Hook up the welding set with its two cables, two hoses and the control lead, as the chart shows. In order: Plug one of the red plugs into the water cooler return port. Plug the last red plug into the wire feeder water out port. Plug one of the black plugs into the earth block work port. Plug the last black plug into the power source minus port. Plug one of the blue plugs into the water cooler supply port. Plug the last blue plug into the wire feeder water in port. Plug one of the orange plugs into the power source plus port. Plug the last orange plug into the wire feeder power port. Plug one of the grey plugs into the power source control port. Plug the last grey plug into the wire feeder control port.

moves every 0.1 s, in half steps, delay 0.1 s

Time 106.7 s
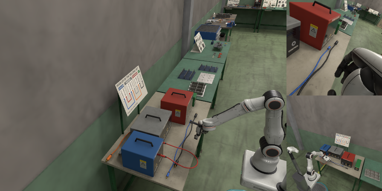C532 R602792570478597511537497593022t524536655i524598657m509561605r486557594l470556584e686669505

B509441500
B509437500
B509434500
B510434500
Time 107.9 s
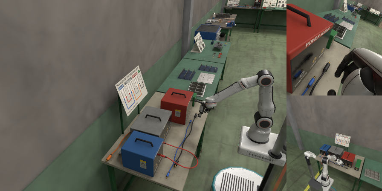C532 R624792639478597511537498593022t524536655i524598657m509561605r486557594l470556584e709669574

hold
hold
hold
hold
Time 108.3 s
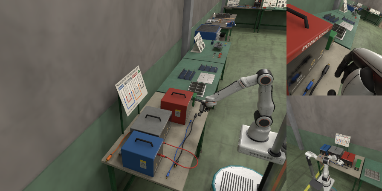C532 R625792641478597511537498593022t524536655i524598657m509561605r486557594l470556584e710669577

hold
R502500501499502502500
R503500503499506502500
R501502507499512502500
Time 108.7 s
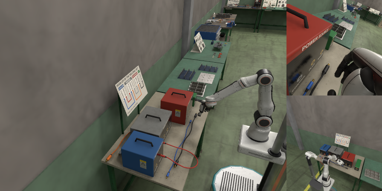C532 R625793642477597511538498593022t524536655i524598657m509561605r486557594l470556584e710669577

R500504511497518503500
R501506513496524505500
R502506516495528506500
R501506518494532508500
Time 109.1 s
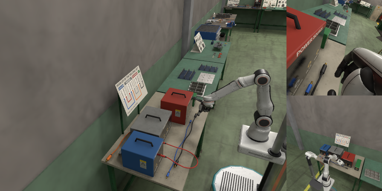C532 R625794644477596512551502586022t524536655i524598657m509561605r486557594l470556584e706670578

R502506521494534508500
R502506521495534506500
R501508518495532506500
R501508518494532508500
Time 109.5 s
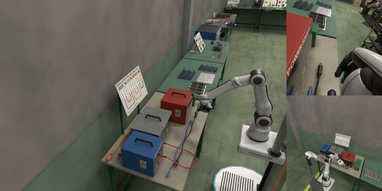C532 R625795648474596515571508570022t524536655i524598657m509561605r486557594l470556584e700672581

R500508520494534508500
R502508521495534506500
R500508520495534506500
R501508518494534508500
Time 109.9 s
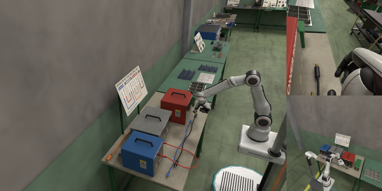C532 R624797653473595518586515549022t524536655i524598657m509561605r486557594l470556584e695674585

R501506518494534508500
R503506519494534508500
R502508521494532508500
R500508520494532508500
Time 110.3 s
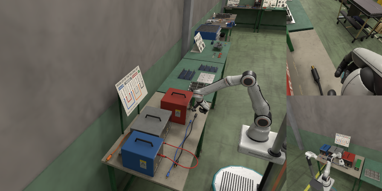C532 R624799657473594521594522524022t524536655i524598657m509561605r486557594l470556584e690677590

R501508518494534508500
R502510516494534508500
R502510516494534508500
R501510518495534506500
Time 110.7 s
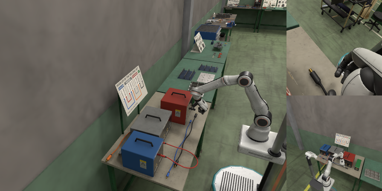C532 R624802661473593525596528498022t524536655i524598657m509561605r486557594l470556584e686681595

R499510517494532508500
R500514515494532508500
R502514514494534508500
R503514512494534508500
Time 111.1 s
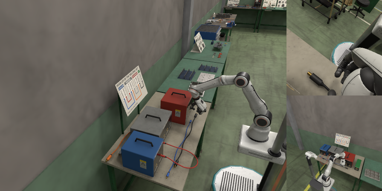C532 R624805665475593528591533473022t524536655i524598657m509561605r486557594l470556584e683684600

R501518513496530509500
R500538520498518505500
R500558524
R502560516
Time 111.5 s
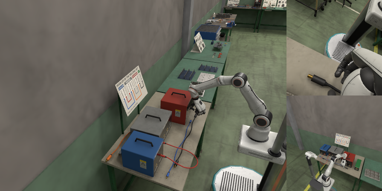C532 R623811669476593530582535455022t524536655i524598657m509561605r486557594l470556584e681688605

R501546507
R502526501t499499500
R500514500
R500506500
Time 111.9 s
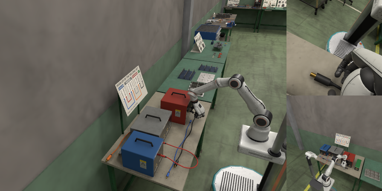C532 R624820670476592530582536456021t524537654i524598657m509561605r486557594l470556584e678693609

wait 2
Rt500498501
Rt500499501i500499500
R503498503t500502500i500497499r500500499
R506498507500502500500t501505499i501494498m500500496r500500496l500500497
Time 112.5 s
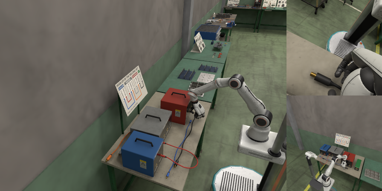C532 R623821670475592530582536456021t524537655i524597657m509561605r486557594l470556584e678693609

R509498509t501508497i501493497m500500495l501500496
R509498509498502499500t500499501i500501501m500500502r500500501l500500501
R509498509t499496501m500500503
R509498510500502500500m500500503
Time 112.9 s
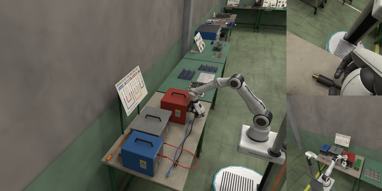C532 R625821672476592530582536455015t524541654i524593656m509561603r486557592l470556583e678693610

R507500508t500498500m500501501
R507502508501502498500
R506506505
R505508502
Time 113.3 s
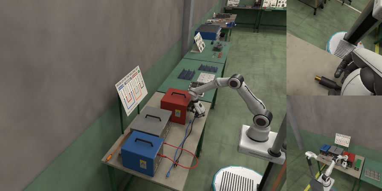C532 R626822675477593530581535454020t524538654i524595657m509562605r486557593l470556584e678694611

R503510499
R503510499
R500510500
R502510501
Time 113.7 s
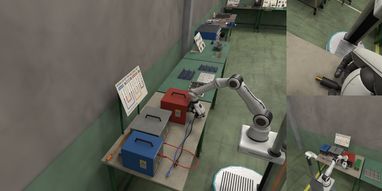C532 R627824675477593530581535454020t524538654i524596657m509562605r486557593l470556584e677695612

R501508498
R503508499
R503510499
R503510499
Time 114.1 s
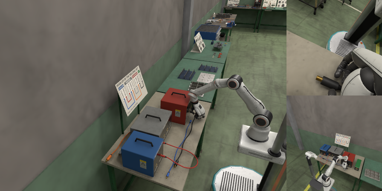C532 R627826675477593530581535454020t524538654i524596657m509562605r486557593l470556584e677696612

R501510498
R501510498
R500514500
R500498500
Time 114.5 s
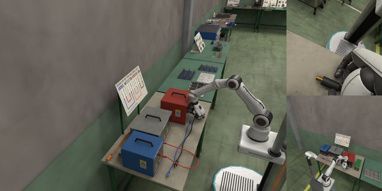C532 R627828675478593530582534453019t524538654i524594656m509562605r486557593l470556584e676697613

hold
hold
hold
hold
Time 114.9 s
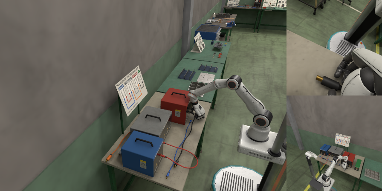C532 R627828675478593530582534454020t524538654i524595656m509562605r486557593l470556584e676697613

Ri499501500
Rt500502500i500499500
Rt501506499i501496499m500500498r500500499l501500499
R501502498t501511497i502491497m500499495r500500496l501500496
R500504500t501516494i502485493
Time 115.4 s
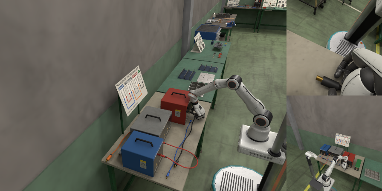C532 R627828675477593530581535454015t525541654i525593656m509562604r486557593l470556584e676697613

Rt501514495i502487495m500500495r500500496l501501496
R502500501m500500495r500500496l501501496
R503502499t501514494i502487495r500500496
Rt502515493i503486494m500500496r499501496l500501497
